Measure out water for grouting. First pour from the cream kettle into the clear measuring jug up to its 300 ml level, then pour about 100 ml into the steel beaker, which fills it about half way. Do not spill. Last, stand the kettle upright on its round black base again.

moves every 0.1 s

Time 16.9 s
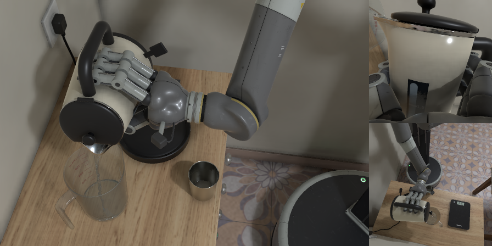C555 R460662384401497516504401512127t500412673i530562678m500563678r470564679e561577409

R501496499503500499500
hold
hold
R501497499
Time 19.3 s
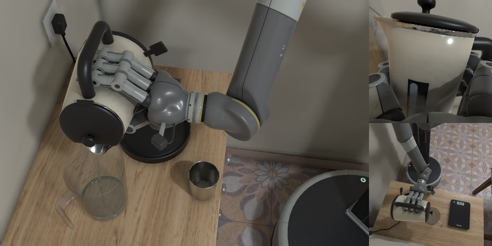C555 R460661383401497516504400508127t500412673i530562678m500563678r470564679e561575407

hold
hold
hold
hold
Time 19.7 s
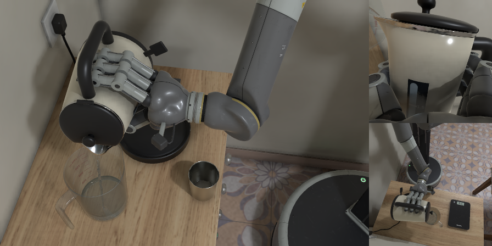C555 R460661383401497516504400508127t500412673i530562678m500563678r470564679e561575407

hold
hold
R501496499503500499500
R501495499
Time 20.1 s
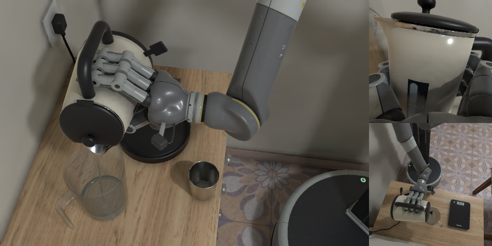C555 R460660383401498516504400508127t500412673i530562678m500563678r470564679e561575407

R501495499503500499500
R501496499504500499500
hold
R500496499503500500500
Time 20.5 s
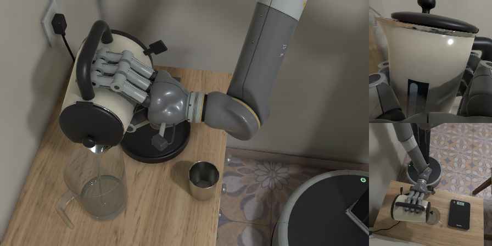C555 R460660383401498515503400505127t500413673i530562678m500563678r470564679e561574406

R500496499503500500500
R501496499504500499500
R501496499
R501496499
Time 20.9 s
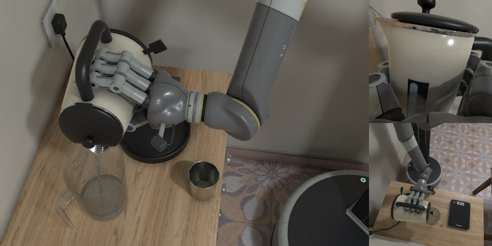C555 R460659383401497515503400503127t500413673i530562678m500563678r470564679e561574406

hold
hold
hold
hold
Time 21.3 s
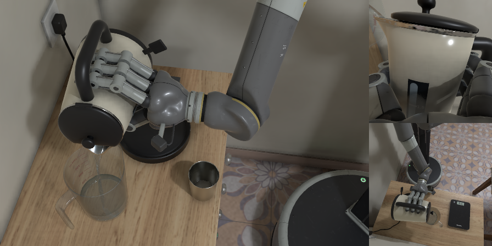C555 R460659383401497515503400503127t500413673i530562678m500563678r470564679e561574406

hold
hold
hold
hold
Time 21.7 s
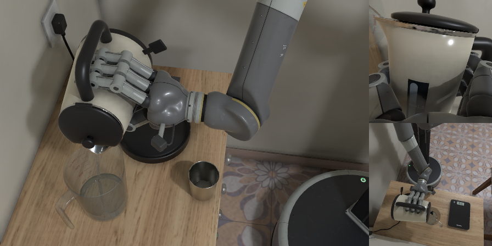C555 R460659383401497515503400503127t500413673i530562678m500563678r470564679e561574406

hold
hold
hold
hold
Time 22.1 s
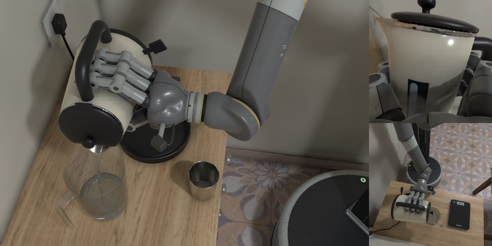C555 R460659383401497515503400503127t500413673i530562678m500563678r470564679e561574406

hold
hold
hold
hold
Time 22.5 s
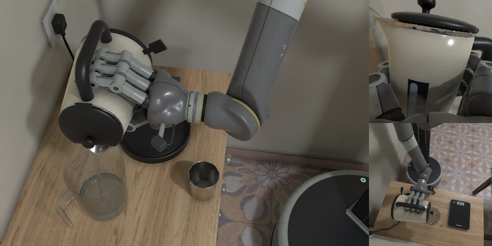C555 R460659383401497515503400503127t500413673i530562678m500563678r470564679e561574406

hold
hold
hold
hold
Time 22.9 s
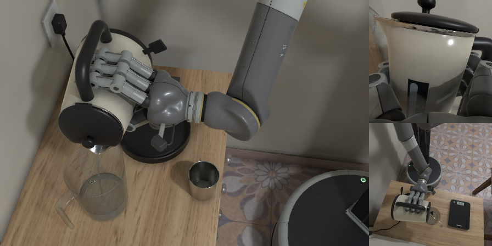C555 R460659383401497515503400503127t500413673i530562678m500563678r470564679e561574406

hold
hold
R501497499503500499500
hold
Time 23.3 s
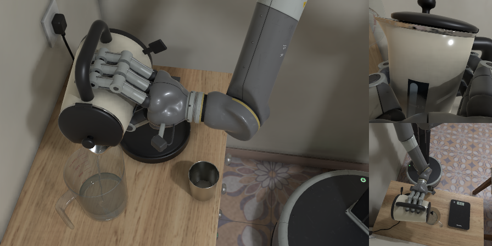C555 R460659382401497515503400502127t500413673i530562678m500563678r470564679e561574405

R501497499
hold
hold
hold
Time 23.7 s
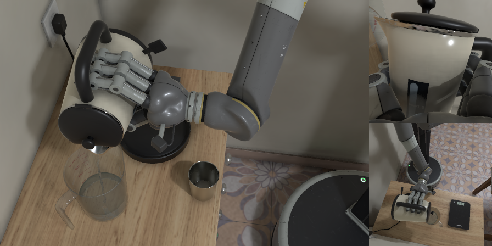C555 R460659382401497515503400501127t500413673i530562678m500563678r470564679e561573405

hold
hold
R501497500
hold
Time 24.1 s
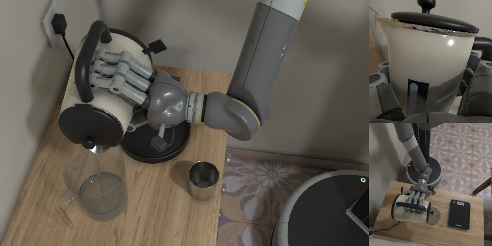C555 R460659382401497515503400501127t500413673i530562678m500563678r470564679e561573405

hold
R501499501500500500500
R501500502498500500500
R501502504496500500500
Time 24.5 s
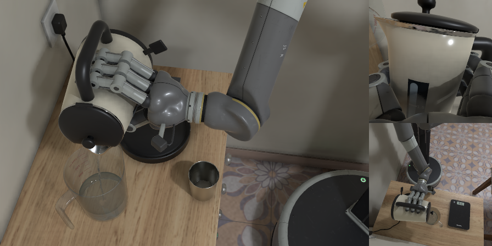C555 R460660383401498516503400504127t500413673i530562678m500563678r470564679e561574406

R502503505494500501500
R502504505493500501500
R501503504495500500500
R501501502498500500500
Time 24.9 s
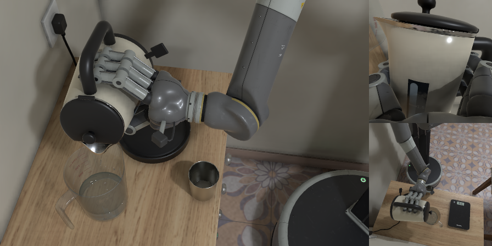C555 R460662385401498516505401516127t500413673i530562678m500563678r470564679e561577409

hold
hold
hold
hold
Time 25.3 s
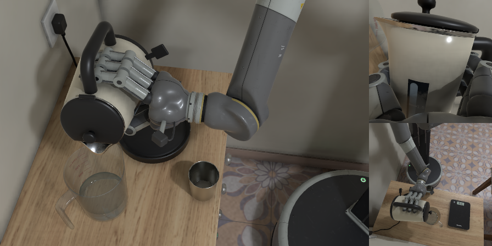C555 R460662385401497516505402517127t500413673i530562678m500563678r470564679e561578410

hold
hold
hold
hold
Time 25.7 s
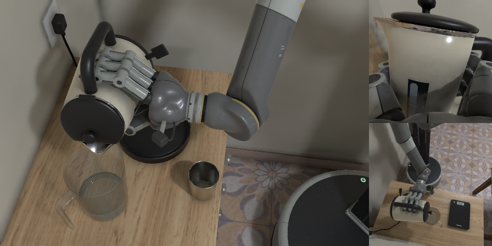C555 R460662385401497516505402517127t500413673i530562678m500563678r470564679e561578410

hold
hold
hold
hold
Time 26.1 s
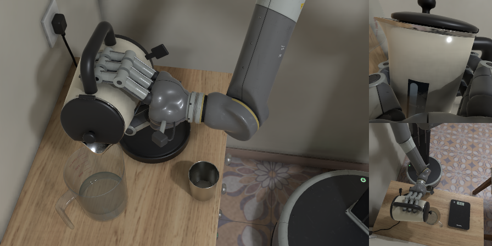C555 R460662385401497516505402517127t500413673i530562678m500563678r470564679e561578410

R501496498504500499500
R501494497506500499500
R500493497507500499500
R500493497507500499500
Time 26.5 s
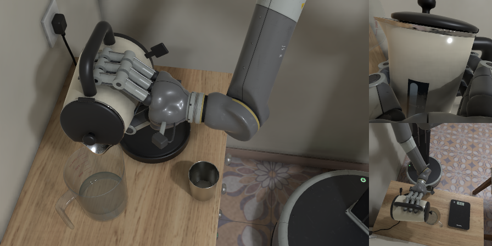C555 R460661384401497516505401511127t500413673i530562678m500563678r470564679e561576408

R500493497506500499500
R501494497506500499500
R501495497505500499500
R501496498
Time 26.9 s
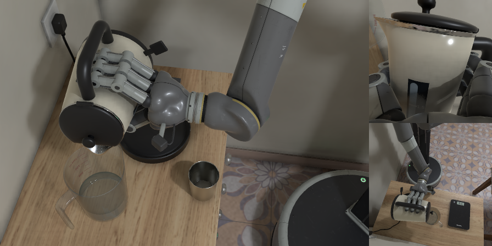C555 R460660383401497516504400505127t500413673i530562678m500563678r470564679e561575406

R500496499503500499500
R500496499504500499500
R501495499
R501496499503500499500
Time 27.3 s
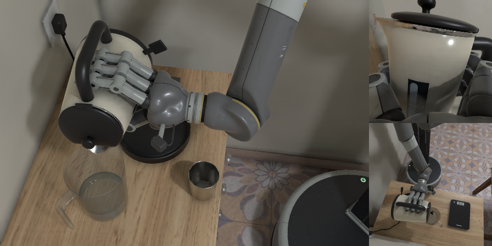C555 R460659382401497515503400502127t500413673i530562678m500563678r470564679e561574405

hold
hold
hold
hold
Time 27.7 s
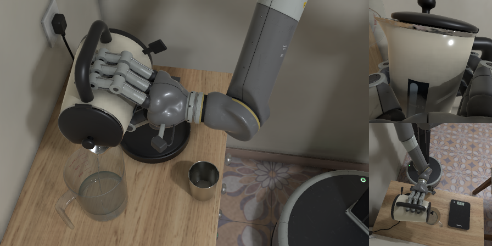C555 R460659382401497515503400501127t500413673i530562678m500563678r470564679e561574405

hold
hold
hold
hold
